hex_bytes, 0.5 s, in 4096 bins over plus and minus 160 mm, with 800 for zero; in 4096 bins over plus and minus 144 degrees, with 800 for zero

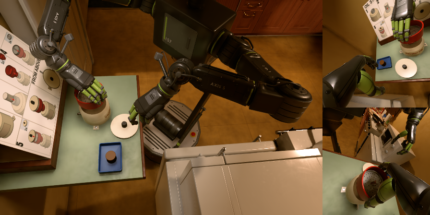R -225 715 501, 3 100 -4, 94 -4 -34, 96, tips 16 -11 123, 21 115 118, 3 113 123, -15 107 122, -28 107 100. L -2 665 379, 0 100 0, 87 0 49, 65, tips 15 -7 124, 24 -86 125, 6 -86 125, -10 -41 66, -21 -39 60. Base. Camera 879, 7 85 53, 100 -8 0

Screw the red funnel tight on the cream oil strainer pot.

7C480D8087EE81D5C40007F06C77398028BA76C8058BC7668168F47597EF89C76D80A7FA800800800800528800800800800800800800800800800800800800800800800800800
